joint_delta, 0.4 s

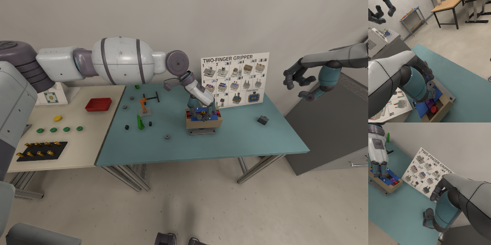R joints 123 77 -84 125 84 -66 25, 614 -297 300, 0 0 -100, 90 43 0, 13, tips 24 34 133, 26 82 135, 9 54 93. L joints 114 44 -95 111 108 -53 -36, 604 14 132, -2 0 -100, 10 100 0, 26, tips 22 -34 153, 34 -81 154, 9 -81 154. Torso joints 459. Base. Head 11 51. Camera 201 14 562, 62 12 -77, 18 -98 0

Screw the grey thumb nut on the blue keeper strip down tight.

R501499501500500498501501t500500500i499501500m500500500 L540535447604206587994501t500500501i500500500m500500500 B500500500
